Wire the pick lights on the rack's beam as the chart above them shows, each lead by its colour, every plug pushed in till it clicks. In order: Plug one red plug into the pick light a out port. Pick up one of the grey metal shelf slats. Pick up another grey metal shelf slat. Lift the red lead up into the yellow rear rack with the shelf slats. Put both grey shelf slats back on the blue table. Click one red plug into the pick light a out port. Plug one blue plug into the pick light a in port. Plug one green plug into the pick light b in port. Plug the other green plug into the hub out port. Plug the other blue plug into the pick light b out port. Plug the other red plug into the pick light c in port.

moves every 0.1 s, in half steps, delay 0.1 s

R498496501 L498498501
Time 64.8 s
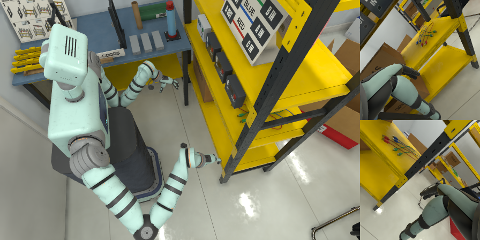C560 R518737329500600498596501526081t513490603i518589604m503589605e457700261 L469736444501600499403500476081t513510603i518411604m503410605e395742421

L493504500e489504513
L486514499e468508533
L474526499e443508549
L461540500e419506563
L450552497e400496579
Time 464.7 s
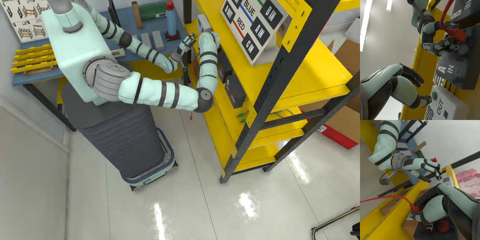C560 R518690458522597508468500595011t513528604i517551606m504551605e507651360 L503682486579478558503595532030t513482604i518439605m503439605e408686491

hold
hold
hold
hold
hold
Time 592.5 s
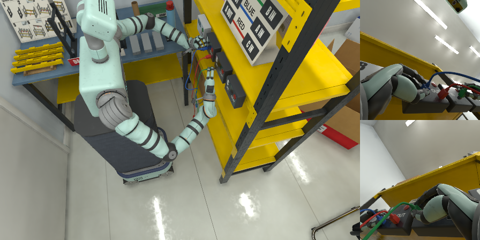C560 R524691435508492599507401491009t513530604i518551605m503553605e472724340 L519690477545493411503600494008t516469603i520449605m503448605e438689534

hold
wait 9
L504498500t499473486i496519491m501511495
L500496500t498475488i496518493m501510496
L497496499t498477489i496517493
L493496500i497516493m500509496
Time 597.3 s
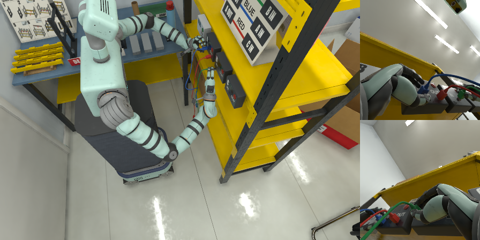C560 R524691435508492599507401491009t515530604i518551605m505552606e472724340 L518690477546493411502600493028t512480604i517440605m503439606e436689535

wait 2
Rt501516494i499489496 L497496499
L495496503
L493498508
L491498512
L488498516
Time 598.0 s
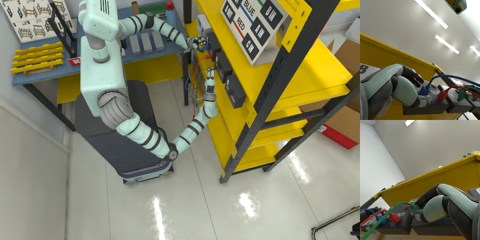C560 R524691435508492599507401491009t515530604i517551605m505552606e472724340 L517690478546493411502600493032t512482604i517438605m503438606e435689536

L488498519
L489496520
L489498518
L489498513
L490498511
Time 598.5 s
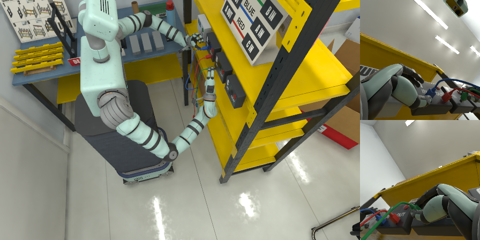C560 R524691435508492599507401491009t514530604i517551605m505552606e472724340 L515690483546493411502600493032t512482604i517438605m503438606e432688538

L492498507
hold
hold
hold
hold
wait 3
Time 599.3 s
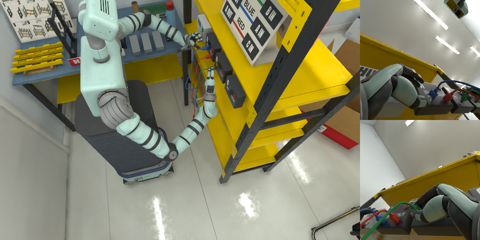C560 R524691435508492599507401491009t514530604i517551605m505552606e472724340 L514691485546493411502600493032t512482604i517438605m503438606e431688539

hold
Rt501516493i500490496
hold
hold
hold
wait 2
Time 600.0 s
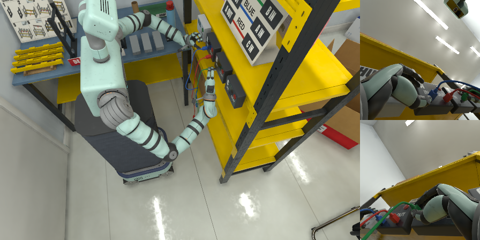C560 R524691435508492599507401491009t514531603i517552605m505553606e472724340 L514691485546493411502600493032t512482604i517438605m503438606e431688539

hold
hold
hold
Rt501515494m499495497
hold
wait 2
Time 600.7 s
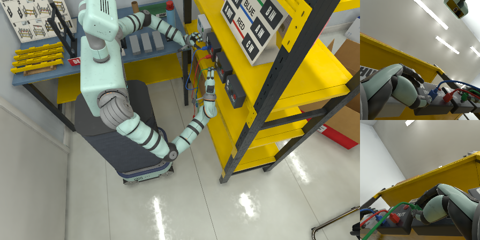C560 R524691435508492599507401491009t513531603i517552605m504553605e472724340 L514691485546493411502600493032t512482604i517438605m503438606e431688539

hold
hold
hold
hold
hold
hold
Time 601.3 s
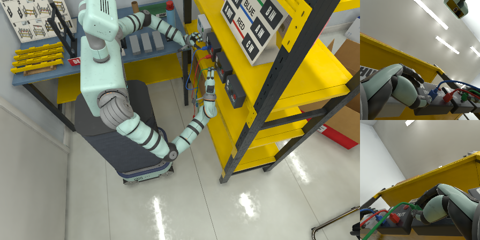C560 R524691435508492599507401491009t513531603i517552605m504553605e472724340 L514691485546493411502600493032t512482604i517438605m503438606e431688539

hold
hold
hold
hold
hold
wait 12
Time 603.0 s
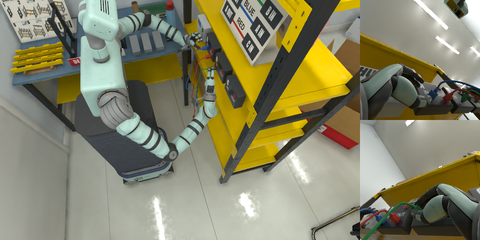C560 R524691435508492599507401491009t513531603i517552605m504553605e472724340 L514691485546493411502600493032t512482604i517438605m503438606e431688539

hold
hold
hold
hold
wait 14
Rt501514495i501489496
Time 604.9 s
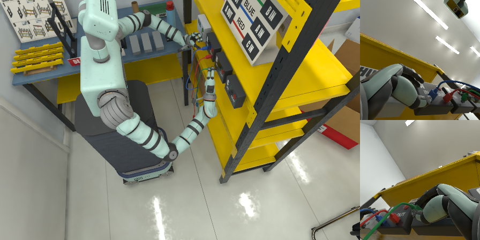C560 R524691435508492599507401491009t513531603i517552605m504553605e472724340 L514691485546493411502600493032t512482604i517438605m503438606e431688539

hold
hold
hold
hold
hold
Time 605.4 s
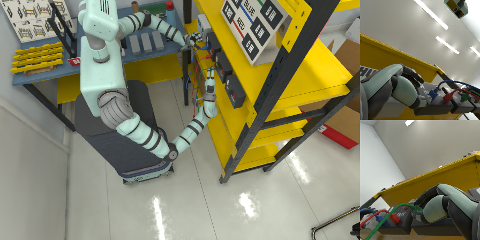C560 R524691435508492599507401491009t512530604i519551605m504553605e472724340 L514691485546493411502600493032t512482604i517438605m503438606e431688539

Rt502516494m500495499
hold
hold
hold
hold
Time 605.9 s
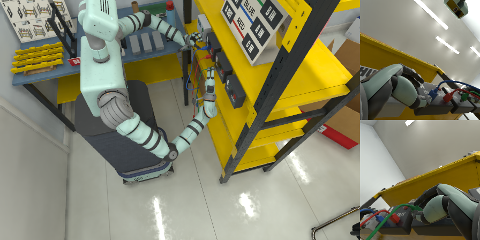C560 R524691435508492599507401491009t512530604i519551605m503553606e472724340 L514691485546493411502600493032t512482604i517438605m503438606e431688539

Rt504516494
hold
hold
hold
hold
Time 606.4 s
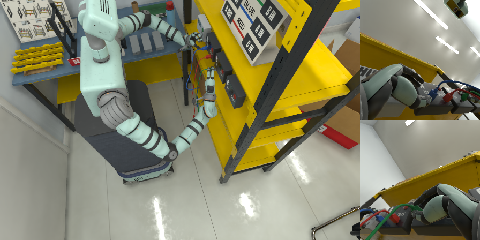C560 R524691435508492599507401491009t512530604i519551605m503553606e472724340 L514691485546493411502600493032t512482604i517438605m503438606e431688539

hold
hold
Rt505516494
hold
hold
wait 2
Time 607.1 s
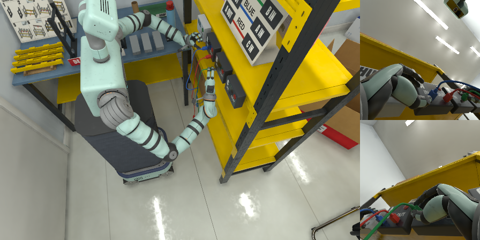C560 R524691435508492599507401491009t514530604i519551605m503553606e472724340 L514691485546493411502600493032t512482604i517438605m503438606e431688539

hold
hold
hold
hold
hold
hold
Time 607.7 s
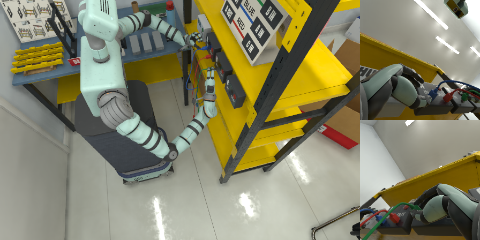C560 R524691435508492599507401491009t515530604i519551605m503552606e472724340 L514691485546493411502600493032t512482604i517438605m503438606e431688539

hold
hold
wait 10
Rt501516493i498490497m501495497
hold
hold
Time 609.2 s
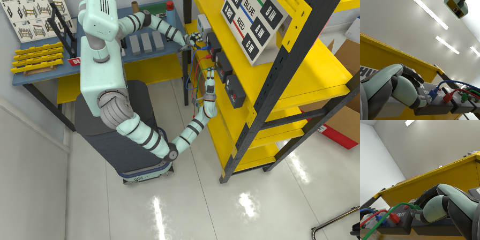C560 R524691435508492599507401491009t515530603i518551605m504552605e472724340 L514691485546493411502600493032t512482604i517438605m503438606e431688539

hold
hold
hold
R497496499502490499500
R498494501504478495500
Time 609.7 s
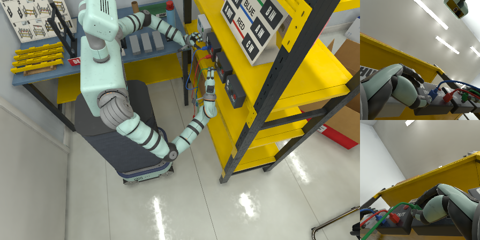C560 R524691435507491599507401491009t515531603i517552605m504552605e472724340 L514691485546493411502600493032t512482604i517438605m503438606e431688539

R501496502503474494500
R502496503501474495500
R502494503502480496500
R501494502502488499500
R497496499502494499500
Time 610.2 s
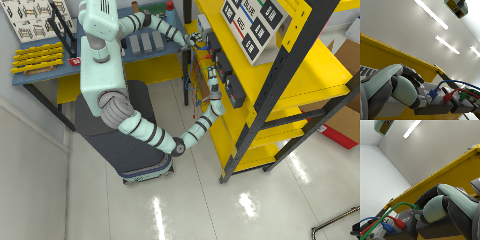C560 R524691437485489598505401489009t515531603i517552605m504552605e480718344 L514691485546493411502600493032t512482604i517438605m503438606e431688539

hold
Rt500515494m500495498
hold
hold
hold
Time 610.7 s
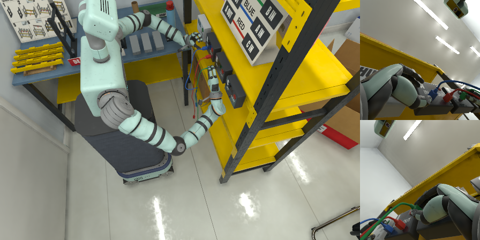C560 R524690437483488598505401489009t514531603i517552605m504553605e481717345 L514691485546493411502600493032t512482604i517438605m503438606e431688539

hold
hold
R500498500503500501500
R503498501
R504496500
R504496500
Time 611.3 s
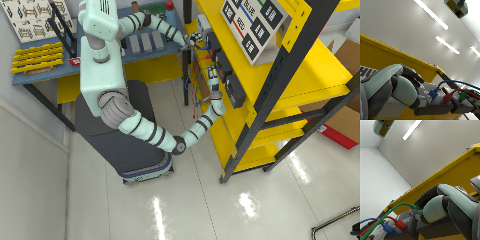C560 R524691437483487598505401488009t514531603i517552605m504553605e481717346 L514691485546493411502600493032t512482604i517438605m503438606e431688539

R504496500
hold
hold
hold
hold
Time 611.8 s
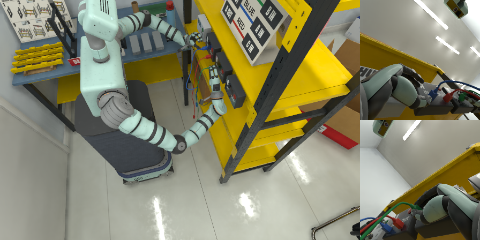C560 R525690437483487598505401488009t514531603i517552605m504552605e482717346 L513691485546493411502600493032t512482604i517438605m503438606e431688539

hold
hold
R499498498500506500500
R500498496500514500500
R499498494500516500500
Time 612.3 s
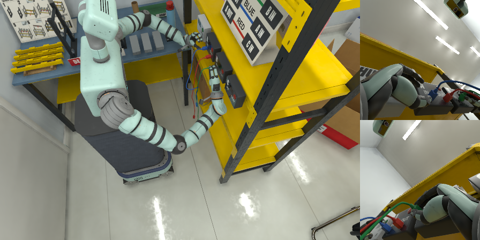C560 R526691437485487598505401488009t514531603i517552605m504553605e481717346 L514691485546493411502600493032t512482604i517438605m503438606e431688539

R498498497500516500500
R498500497502518499500
R499500494502518499500
R499498494500510500500t499514495i500488496
R500498496
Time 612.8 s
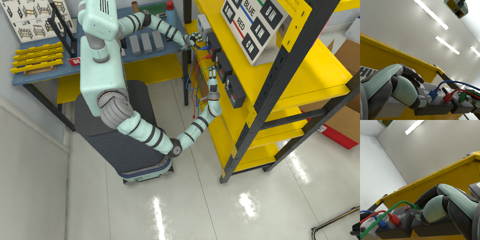C560 R526691436501487599503401487009t514531603i517552605m504553605e476722344 L513691485546493411502600493032t512482604i517438605m503438606e431688539

hold
hold
hold
hold
hold
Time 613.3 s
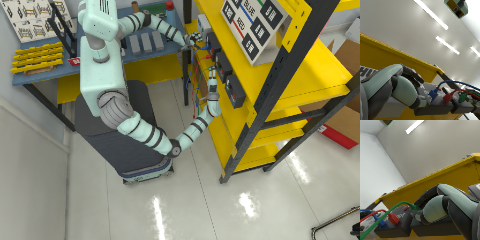C560 R526691436502487599502401487009t514530604i518551605m504553605e476722344 L513691485546493411502600493032t512482604i517438605m503438606e431688539

R501498495
R503498494
R503496494t500516494i499490496m499496498
R504496495
R507498496
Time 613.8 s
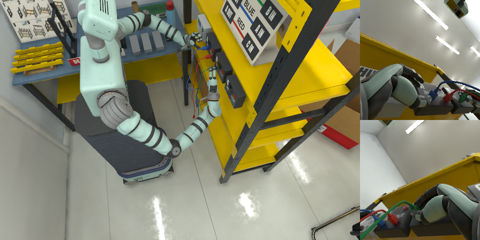C560 R526691436502487599502401487009t514530604i518551605m504553605e476722343 L513690485546493411503600493032t512482604i517438605m503438606e431688539

R505498497
hold
hold
hold
hold
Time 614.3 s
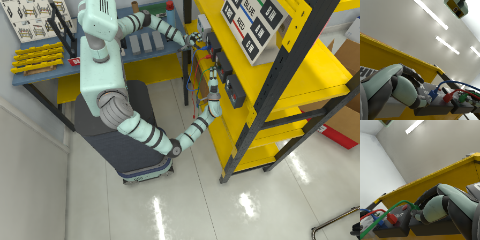C560 R527691436502487599502401487009t514530604i518551605m503553605e476722344 L513690485546493411503600493032t512482604i517438605m503438606e431688538

hold
hold
hold
hold
R503498498t500519492i499487495m501494498
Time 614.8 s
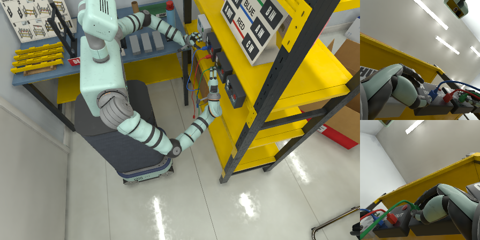C560 R527691436502487599502401487009t514530604i518551605m503553605e476722344 L513690485546493411503600493032t512482604i517438605m503438606e431688538

R506498499t502528485i499481491m501491496
R507498500t502529485i499480491
R507500500m500490496
R507500500i499479490
R507498500t501529484
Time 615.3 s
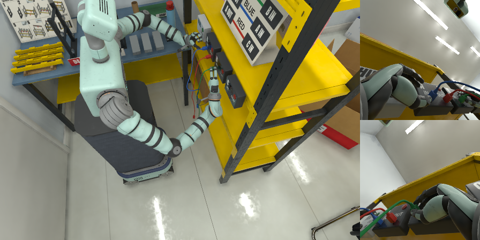C560 R528691436502487599502401487008t515531604i521550605m504552605e477721344 L513690485546493411503600493032t512482604i517438605m503438606e431688538

hold
hold
hold
R504498500
hold
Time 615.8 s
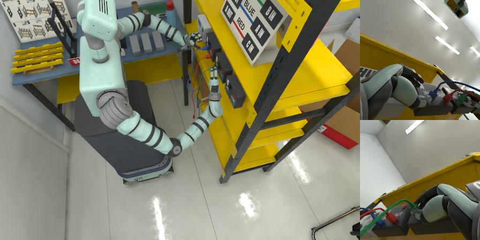C560 R528691436502487599502401487008t516531603i519551605m504552605e477721345 L513690485546493411503600493032t512482604i517438605m503438606e431688538

hold
hold
hold
R507498500t500530484i497478490
R510498501t500530483i497478489
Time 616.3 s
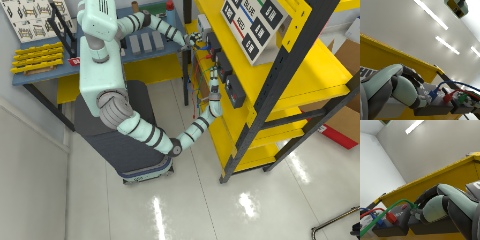C560 R528691436502487599502401487008t516531603i519551605m504552605e477721345 L513690485546493411503600493032t512482604i517438605m503438606e431688538

Rm500489495
R507498500
R507498500
R507498500
hold
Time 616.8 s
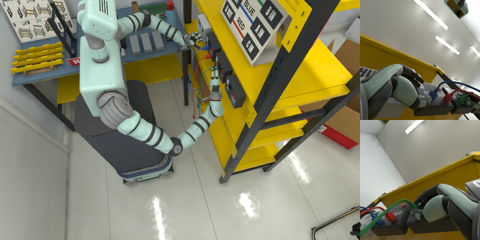C560 R529691436502487599502401487008t516531603i520551605m504552605e478721345 L513690485546493411503600493032t512482604i517438605m503438606e431688538

hold
R504498500
R500500500t499528485i497480490m500491496
R497500499t499526486i497481491
R495498499t499525487
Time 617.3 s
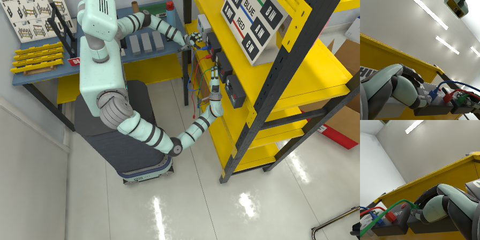C560 R529691436502487599502401487008t514531603i517551605m504552605e477721345 L513690485546493411503600493032t512482604i517438605m503438606e431688538

R494498497t500524488i501482492m500491496
R494498497i502482493
R494498497
R491498496t502524489
Rt503523489i502483493
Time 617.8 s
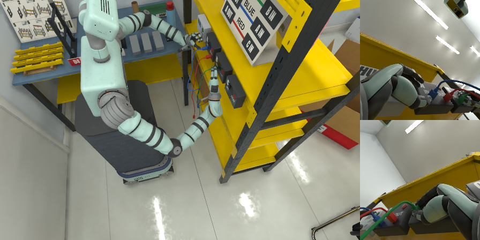C560 R528691436502487599503401487008t511531603i514552605m504553605e476722344 L514691485546493411502600493032t512482604i517438605m503438606e431688539

hold
Rm500491497
hold
hold
hold
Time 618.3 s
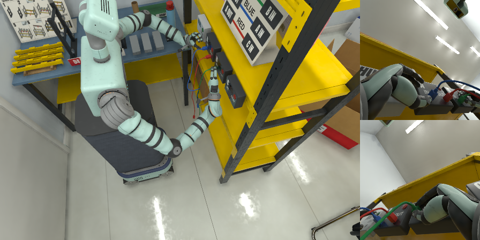C560 R527691436502487599503401487008t510531603i515551605m504553606e476722344 L514691485546493411502600493032t512482604i517438605m503438606e431688539

R494496497
R493496495
hold
R490496494t506523489m500491496
hold
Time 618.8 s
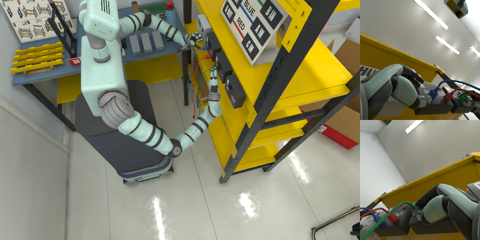C560 R527691436503487599503401487008t510531603i515551605m504553606e476722344 L514691485546493411502600493032t512482604i517438605m503438606e431688539

hold
R496496498
R500496500t505518493i502486495m500493497
Rt501506498i501496499m500498499
Rt499500500i499501500m500501500
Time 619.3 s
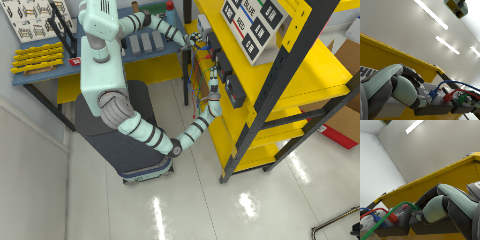C560 R527691436502487599502401487009t511531603i516551605m503553605e476722344 L513690485546493411502600493032t512482604i517438605m503438606e431687539

Rt499499500i499501500m500502500
Rt499499500i499502500m500502500
Rt500498500i499502500m500502500
Rt500493500i500506500m500505500
Rt501488500i501509500m500508500
Ri502507500m500506500
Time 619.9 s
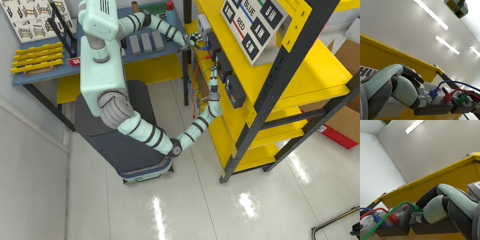C560 R527691436502487599503401487017t510527604i514556605m503557606e476722344 L514691485546493411502600493032t512482604i517438605m503438606e431688539

Rt502494501i502503500
Ri502501500
hold
hold
R498498492
R497498488
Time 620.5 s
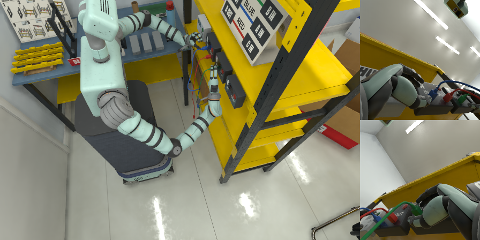C560 R527691436502487599503401487034t512516605i517563605m503563606e476722344 L514691485546493411502600493032t512482604i517438605m503438606e431688539

R494498482
R492498479
R493500476
R495500475
R496500477
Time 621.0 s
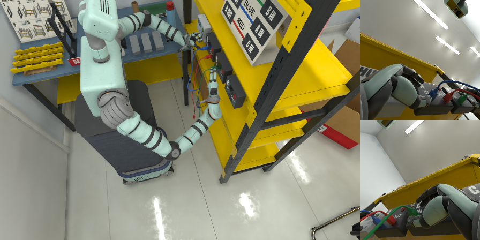C560 R526692432502487599503401487034t512517605i517563605m503563606e475722340 L514691485546493411502600493032t512482604i517438605m503438606e431688539

R494500478
R494500482
R495498487
hold
R498498497
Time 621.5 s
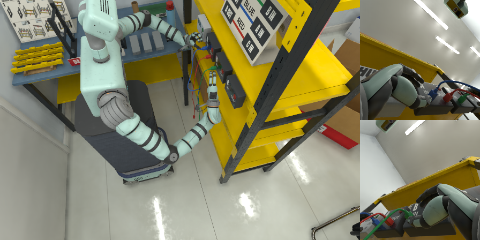C560 R525692427502487599503401487034t512517605i517563605m503563606e473722336 L514691485546493411502600493032t512482604i517438605m503438606e431688539

hold
hold
R496496498i500499500m500499500 L493502495500502504500
L486510492500504507500
R495496496 L477518488498508513500
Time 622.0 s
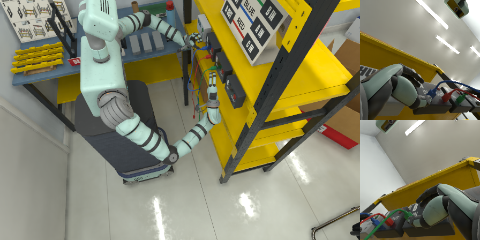C560 R525693426502487599503401487033t512517605i517562605m503562606e473722336 L513692484545494411500600493032t512482604i517438605m503438606e431687539

R494498494 L472524484498510517500
R493498492 L469532483500512521500
R493498492 L467538480500514523500e496496505
R493498492 L467538480498514524500
R495498491 L472536479499514526500
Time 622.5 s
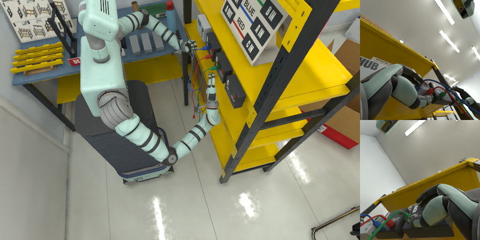C560 R524693425502487599503401487033t513517605i517562605m503562606e472723335 L505702480536500407480598493032t512482604i517438605m503438606e428687540

R493498492 L475536480499514526500
R491500492 L476536479498516524500
R492500491 L480536482500516523500
R495498491 L482536485501514525500
R494498494 L484536484499514526500
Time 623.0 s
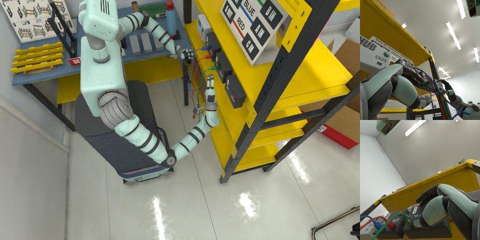C560 R523693423502487599502401487033t513517605i517562605m503562606e470723333 L499713474522506403456590496032t512482604i517438605m503438606e427688540

R492498493 L487536482498514524500
R492498493 L491534484500514523500
R493498492 L495534487501514525500
R493500492 L499534487503512526500
R493500492 L503532489505510525500
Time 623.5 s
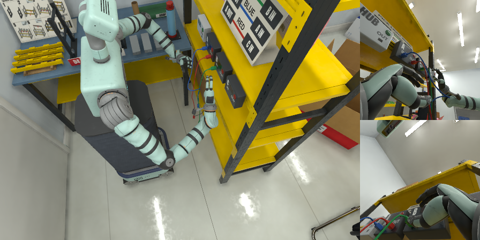C560 R521694421502487599503401487033t513517605i517562605m503562606e469723331 L496725470506509401436576502032t512482604i517438605m503438606e430691538

R492498493 L503532489510508524500
R491498492 L503532489514506524500
R492498491 L506530490514506524500
R493498492 L507532492514506524500
R493498492 L509532492516506523500e528484488
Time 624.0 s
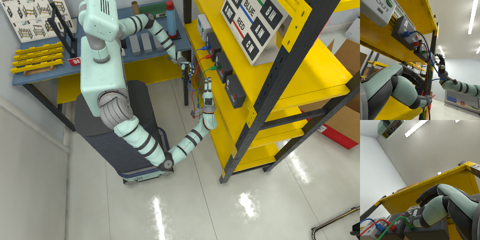C560 R520694419502487599503401487033t513517605i517562605m503562606e467724329 L498736467496519402420558514032t512482604i517438605m503438606e435690536

R493498492 L511530491517506525500
R493498492 L513528490515506526500
R493496492 L513528490514504524500
R493496492 L516528491514504524500
R493498492 L519530493514506524500
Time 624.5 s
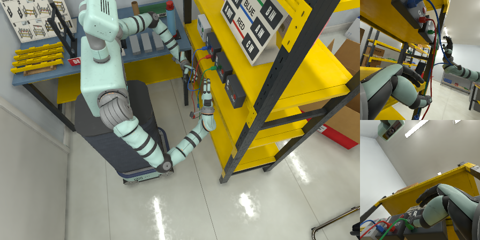C560 R518694417502487599503401487033t513517605i517562605m503562606e466724327 L501746465485530406410535526032t513482604i517438605m503438606e442686532

R493500492 L521528492516506523500
R493500492 L521526492516506523500
R493498492 L519524493513506522500
R493498495 L519520496511504519500
R494498497 L517514497510502513500
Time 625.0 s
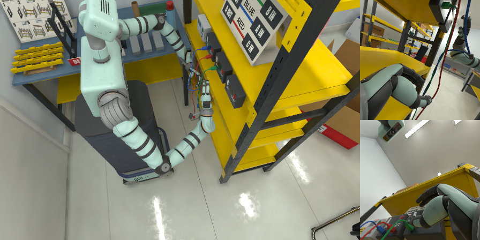C560 R517695416502487599503401487033t513517605i517562605m503562606e464724325 L506755463472536411407510534032t512482604i517438605m503438606e452684525

R496498498 L511510498508502509500
L504504500
hold
hold
L497496499
R497498499
